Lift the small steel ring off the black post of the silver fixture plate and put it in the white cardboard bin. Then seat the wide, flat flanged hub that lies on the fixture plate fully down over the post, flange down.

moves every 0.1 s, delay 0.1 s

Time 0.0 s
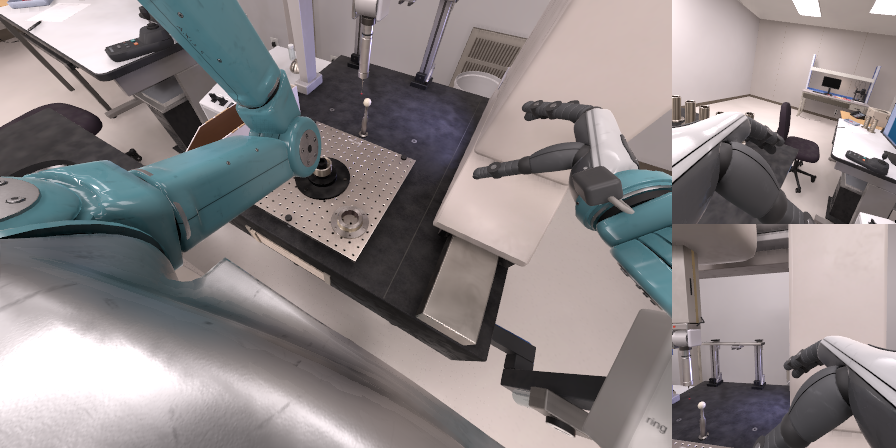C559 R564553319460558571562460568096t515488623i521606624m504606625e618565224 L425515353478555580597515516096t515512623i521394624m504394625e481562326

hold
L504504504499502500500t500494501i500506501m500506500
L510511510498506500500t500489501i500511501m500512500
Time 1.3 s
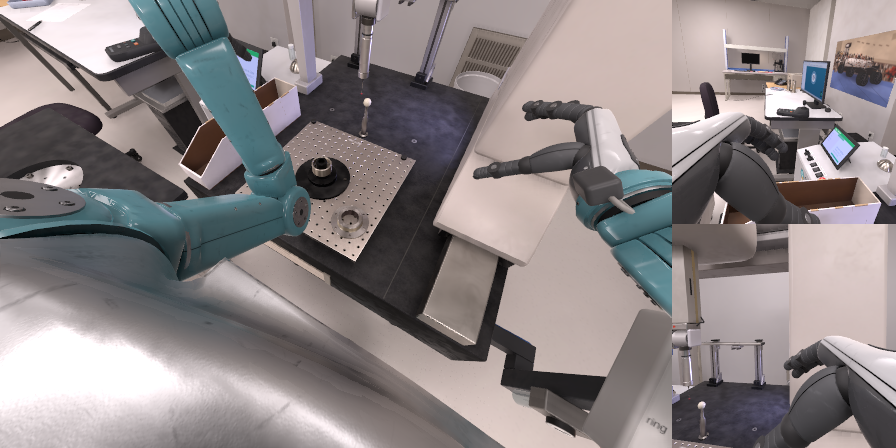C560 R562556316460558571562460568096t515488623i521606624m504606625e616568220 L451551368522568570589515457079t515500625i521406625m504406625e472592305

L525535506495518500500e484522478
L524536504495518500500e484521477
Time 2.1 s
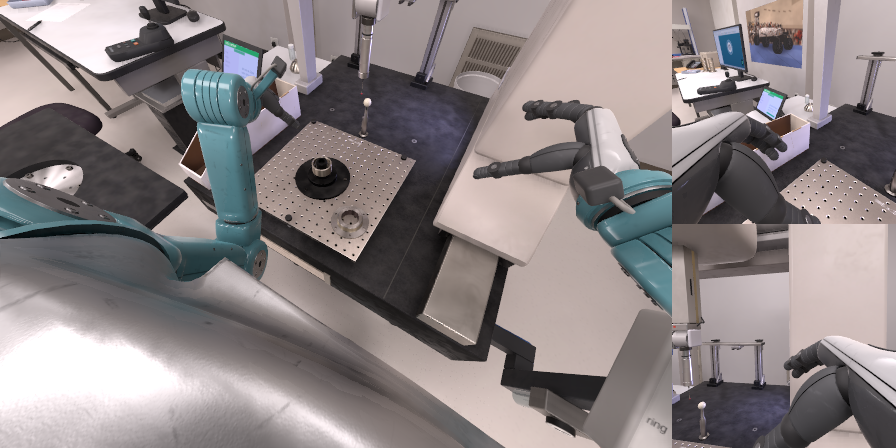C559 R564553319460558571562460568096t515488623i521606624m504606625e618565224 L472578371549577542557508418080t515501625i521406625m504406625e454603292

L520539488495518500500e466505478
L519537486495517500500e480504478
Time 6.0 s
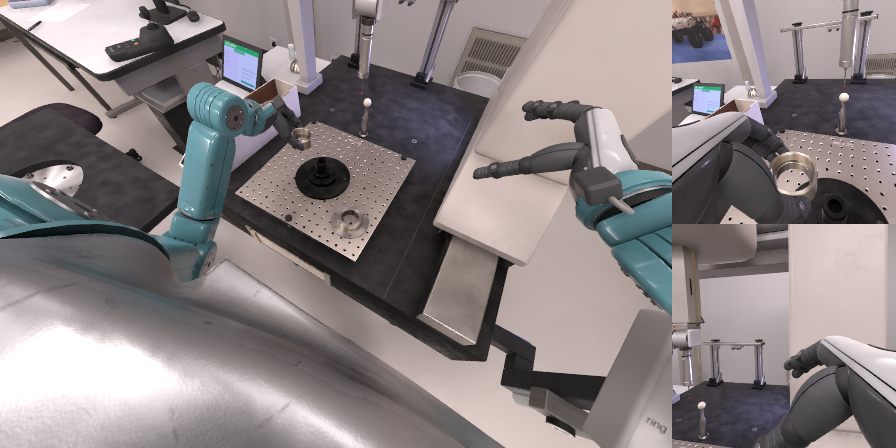C559 R564553319460558571562460568096t515488623i521606624m504606625e618565224 L476591370551585510514504401049t515482624i521417625m504419625e427599293

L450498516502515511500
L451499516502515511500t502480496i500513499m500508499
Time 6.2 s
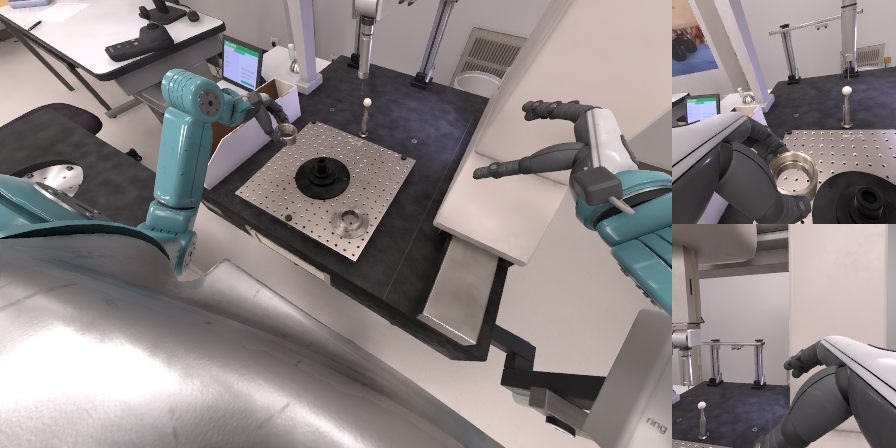C559 R564553319460558571562460568096t515488623i521606624m504606625e618565224 L465591373545589506502506400048t515481624i521417625m504420625e419595295

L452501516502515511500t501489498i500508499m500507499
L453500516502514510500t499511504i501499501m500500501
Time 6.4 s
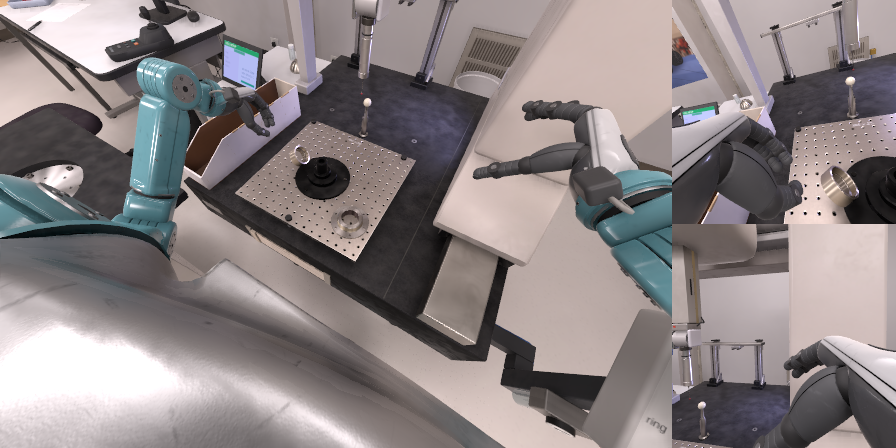C559 R564553319460558571562460568096t515488623i521606624m504606625e618565224 L452591377536593502487507401020t516463621i521429624m504427624e409587297

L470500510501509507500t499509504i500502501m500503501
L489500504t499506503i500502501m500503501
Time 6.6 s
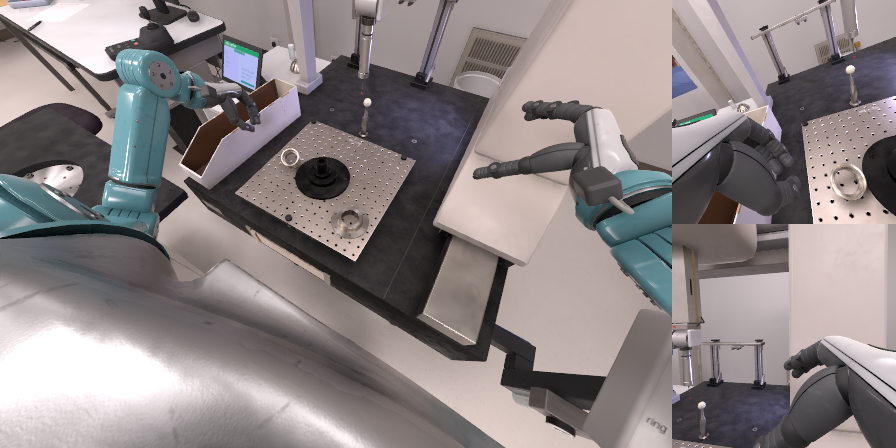C559 R564553319460558571562460568096t515488623i521606624m504606625e618565224 L444591380531595500479507402017t516463621i521432624m504430624e407585298

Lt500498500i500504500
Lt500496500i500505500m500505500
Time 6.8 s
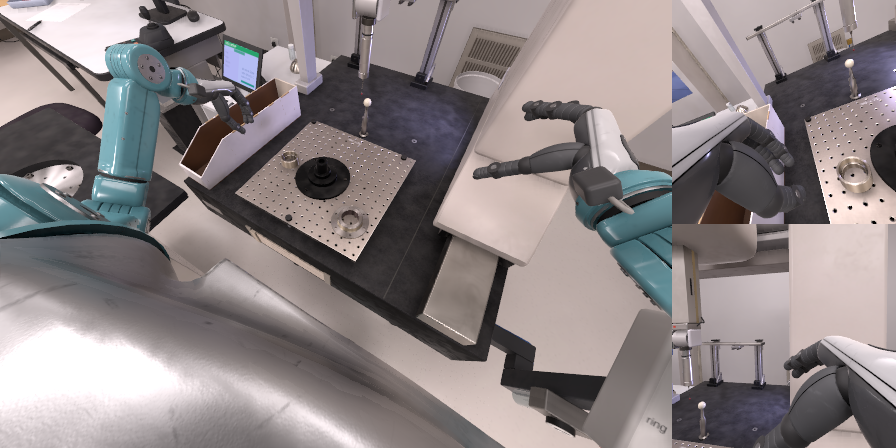C559 R564553319460558571562460568096t515488623i521606624m504606625e618565224 L441591381529596499476507403024t515471624i521432625m504431625e405584298

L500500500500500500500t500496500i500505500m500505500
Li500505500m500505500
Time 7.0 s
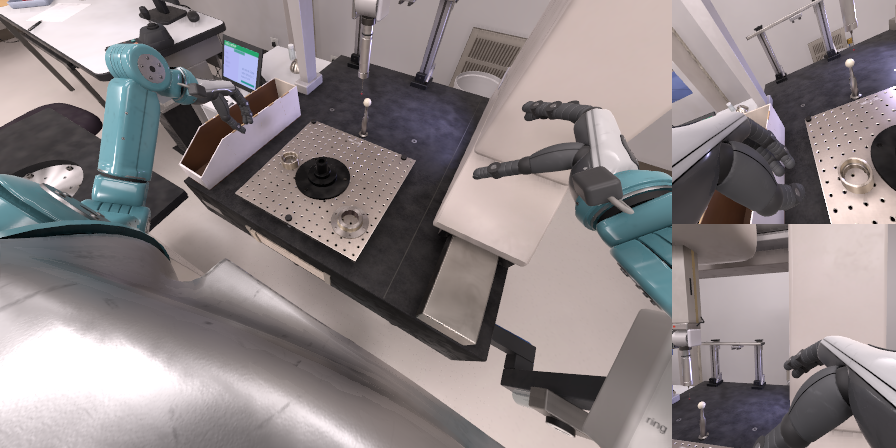C560 R562556316460558571562460568096t515488623i521606624m504606625e616568220 L439594377529596499476507403019t516468624i521434625m504433625e403587295

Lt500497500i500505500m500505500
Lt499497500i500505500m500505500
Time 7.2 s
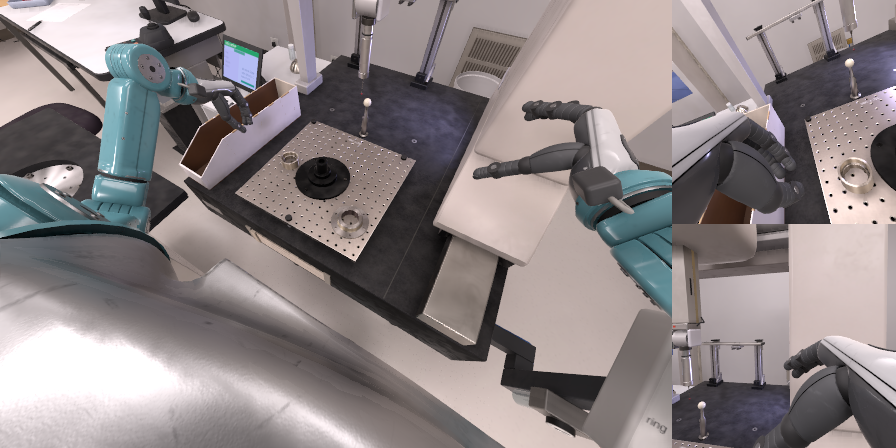C559 R564553319460558571562460568096t515488623i521606624m504606625e618565224 L441591381529596499476506403014t516466624i521438625m504437625e405584299

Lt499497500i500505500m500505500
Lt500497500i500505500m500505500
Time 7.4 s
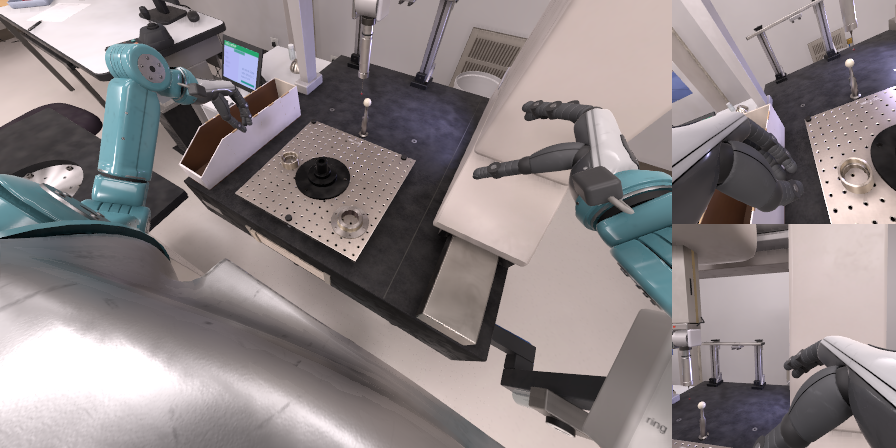C559 R564553319460558571562460568096t515488623i521606624m504606625e618565224 L441591381529596499476506403009t515464624i521441626m504440625e405584299

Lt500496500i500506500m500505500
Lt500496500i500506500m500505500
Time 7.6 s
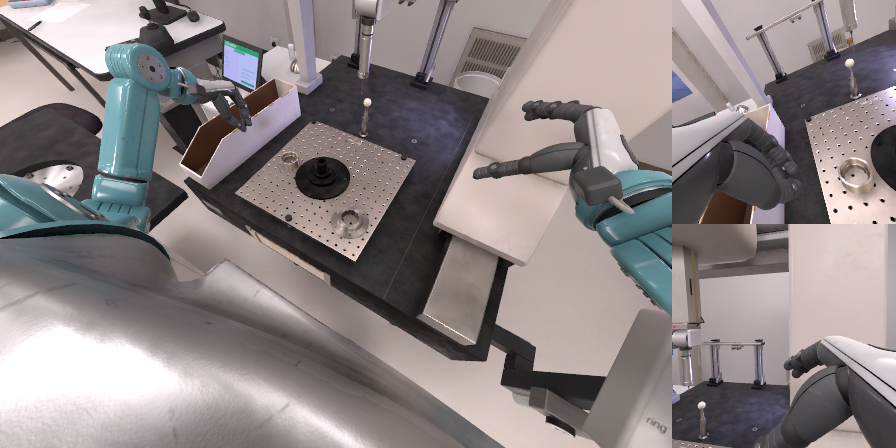C559 R564553319460558571562460568096t515488623i521606624m504606625e618565224 L441591381529596499476507403005t515463624i521443626m504443625e405584299

L500501500t500503500i500499500m500497500
L505506500499496497500t500510500i500489499m500490500
